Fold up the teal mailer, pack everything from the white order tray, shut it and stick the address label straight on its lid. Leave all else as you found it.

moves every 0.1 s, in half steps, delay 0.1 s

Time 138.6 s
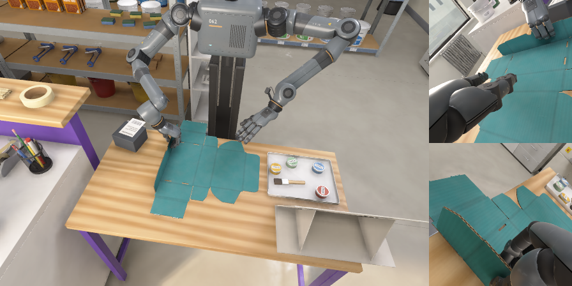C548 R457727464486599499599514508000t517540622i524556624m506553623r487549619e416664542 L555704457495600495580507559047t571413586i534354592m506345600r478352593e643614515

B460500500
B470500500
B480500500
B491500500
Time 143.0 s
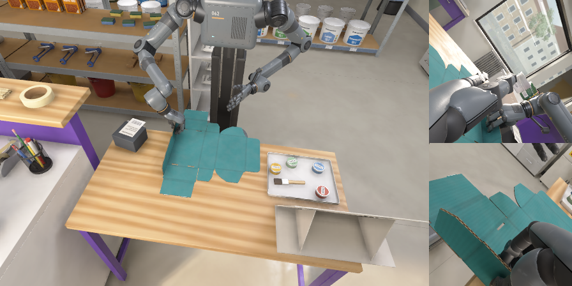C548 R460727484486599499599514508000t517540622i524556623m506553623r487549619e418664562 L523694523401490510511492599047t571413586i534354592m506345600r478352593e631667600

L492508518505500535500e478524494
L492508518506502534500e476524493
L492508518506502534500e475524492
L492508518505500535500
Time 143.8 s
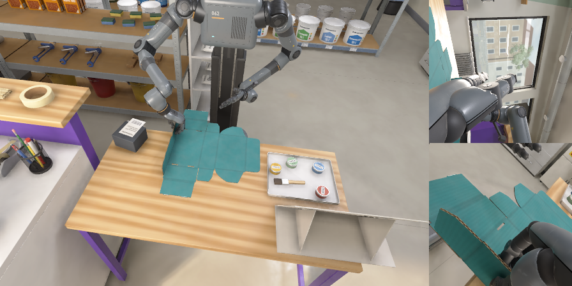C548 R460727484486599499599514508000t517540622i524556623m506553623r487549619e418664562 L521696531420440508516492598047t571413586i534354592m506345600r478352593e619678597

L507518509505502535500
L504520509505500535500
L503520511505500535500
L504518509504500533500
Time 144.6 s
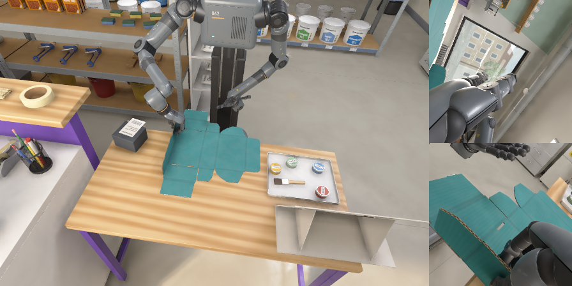C548 R460727484486599499599514508000t517540622i524556623m506553623r487549619e418664562 L525703535462408502519494598047t571413586i534354592m506345600r478352593e600689590

L502516508504500533500
L501508505502500520500
L501502503
hold
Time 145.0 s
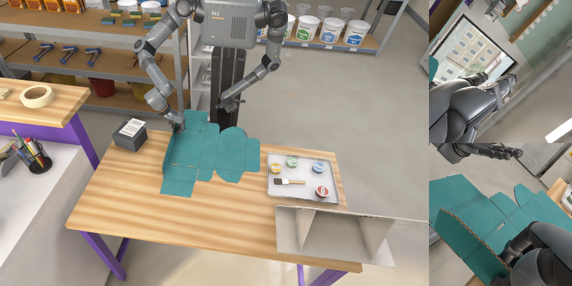C548 R460727484486599499599514508000t517540622i524556623m506553623r487548618e418664562 L526706537483401500521496598047t571413586i534354592m506345600r478352593e591691588

hold
hold
R500498500 L500504500
Re497506501 L500508500e498510503
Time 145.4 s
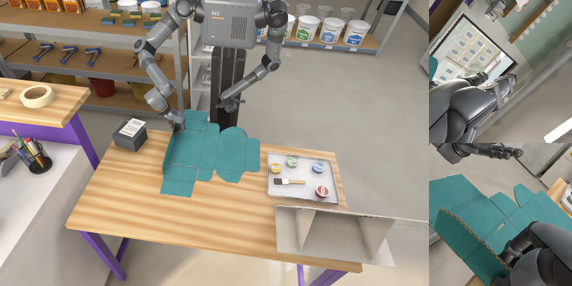C548 R460727484486599499599514508000t517540622i524556623m506553623r487548618e418664562 L526706537483401500521496598047t571413586i534354592m506345600r478352593e591691588

Re495512501 L500514500e500518504
Re493516500 L500520500e501524503
Re493518500 L500526500e500526500
Re493522500 L500530500e500532500
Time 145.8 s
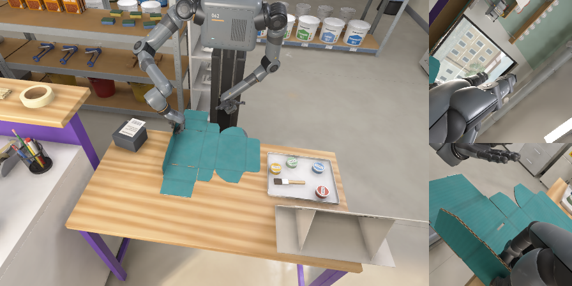C548 R460727484486599499599514508000t517540622i524556623m506553623r487548618e418666562 L526710537483401500521496598047t571413586i534354592m506345600r478352593e591694588

R500498500e491524499 L500534500e500536500
Re491526499 L500538500e500538500
Re492528498 L500540500e498540499
Re492528498 L500540500e498540499
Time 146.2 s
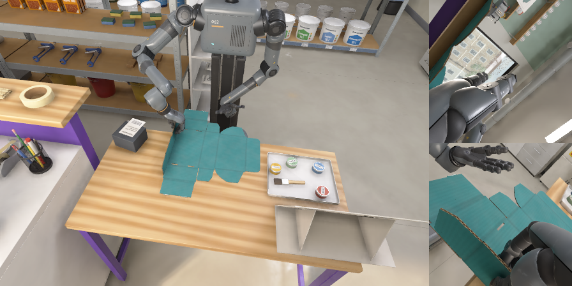C548 R460726484486599499599514508000t517540622i524556623m506553623r487548618e416672562 L526717537483401500521496598047t571413586i534354592m506345600r478352593e591702588

Re492526498 L500540500e498540499
Re493526496 L500540500e498540499
Re493528496 L500538500e500540500
R500500500e493528496 L500536500e503540502
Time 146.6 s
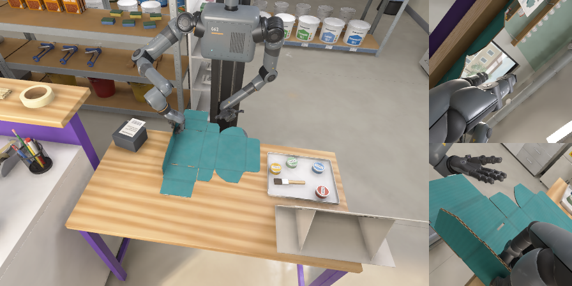C548 R460726484486599499599514508000t517540622i524556623m506553623r487548618e414678561 L526726537483401500521496598047t571413586i534354592m506345600r478352593e590711588

Re493526496 L500532500e503536502
R500500500e495520497 L500526500e502530501
Re497516498 L502522501e500522500
R500502500e498512499 L501518503e498516499
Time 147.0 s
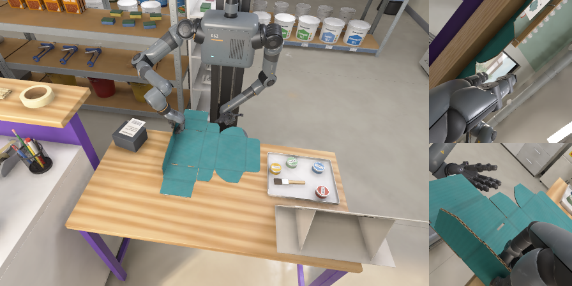C548 R460726484486599499599514508000t517540622i524556623m506553623r487548618e413683561 L526734537483401500521496598047t571413586i534354592m506345600r478352593e591718588

Re498508499 L499512502e498512499
hold
hold
hold
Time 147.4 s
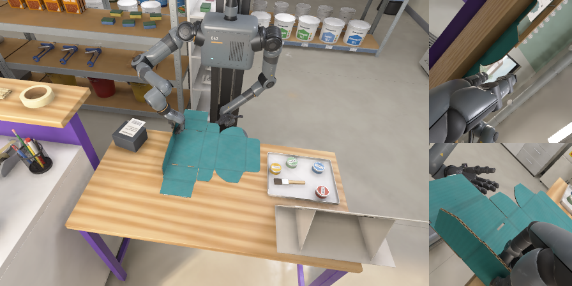C548 R460727484486599499599514508000t517540622i524556623m506553623r487548618e413685560 L526736537483401500521496598047t571413586i534354592m506345600r478352593e591721588

hold
R501502498500502500500t500512495i499491496m500498498r500497498 L497502482501500503500
R503504499t500501500i500499500m500499500r500499500 L494502466501500505500
R504504498500504500500t500499500i500501500m500501500r500501500 L494500459500500507500
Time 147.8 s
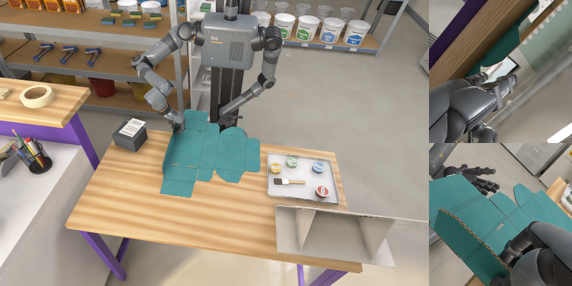C548 R460727484486599499599514507000t517539622i524555623m506553623r487548618e413685560 L526736534485401500521496598047t571413586i534354592m506345600r478352593e590721587

R504504498t500499500i500502500m500502500r500502500 L494502459500500507500
R504502498500502500500t500499499i500502500m500503500r500503500 L492502458501500505500
R504502498500504500500t500499499i500503500m500503500r500503500 L491502460501500505500
R506506494500508500500t500491500i501509501m500510501r499509501 L493500461501500505500
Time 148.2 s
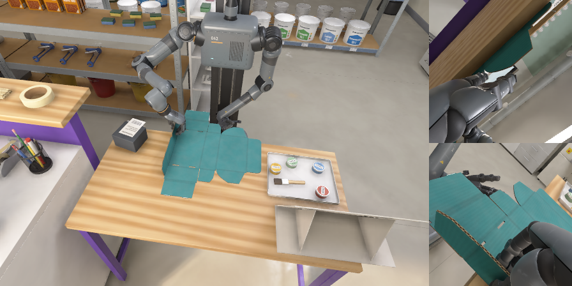C548 R461727484486599500599514505003t517537623i525558624m506555623r487551618e413685560 L524737525489401499521497598047t571413586i534354592m506345600r478352593e586722581

R507510492499512502500t500483501i501515501m500514501r499514502 L493496461501500505500
R510512492499514502500t500479501i502519501m500517501r498519502 L491494460501500505500
R511512493500514500500t500484500i501515500m500515500r498521502 L492494458501500505500
R511512493500512500500t500491500i501508500m500511500 L494496459501500505500
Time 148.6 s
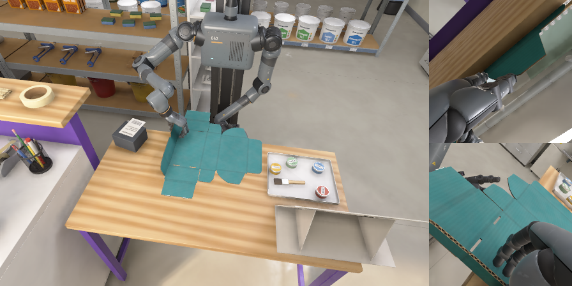C548 R463730482485599501599515496037t517519623i526575625m506571624r486568621e414687560 L523736517494400498522497598047t571413586i534354592m506345600r478352593e582723576

R510512492500512500500r499509500 L496496463501498505500
L497496477
R503502499 L500498493499500502500
hold
